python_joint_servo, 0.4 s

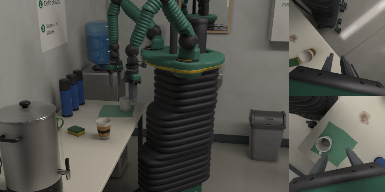R joints 31 41 0 140 27 0 14, 289 -330 209, 0 0 -100, 94 33 0, 63. L joints 9 31 9 125 -11 25 9, 412 204 287, 0 0 -100, 0 100 0, 26. Torso joints 868. Base. Camera 1145 1734 875, -44 -84 -32, -88 47 -1
right.servo_j([0.538, 0.708, 0.004, 2.437, 0.463, -0.003, 0.239])
right.gripper.move(0.063)
left.servo_j([0.162, 0.542, 0.160, 2.178, -0.188, 0.434, 0.148])
left.gripper.move(0.026)
torso.move(0.868)
base.move(0.000, 0.000, 0.000)

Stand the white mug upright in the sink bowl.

right.servo_j([0.608, 0.751, 0.046, 2.454, 0.457, -0.067, 0.239])
right.gripper.move(0.103)
